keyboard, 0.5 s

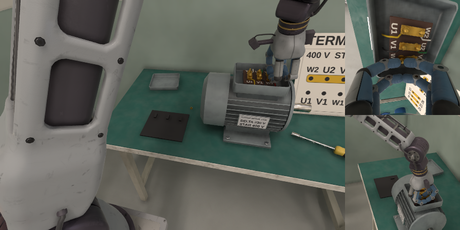R 291 306 475, 16 97 17, 11 -19 98, 5, tips 19 -10 130, 18 10 131, -18 6 129, -18 -6 129. Base. Camera 535, -5 68 73, 100 7 0

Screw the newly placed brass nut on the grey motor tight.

> a1 f1 s7 e20 x5
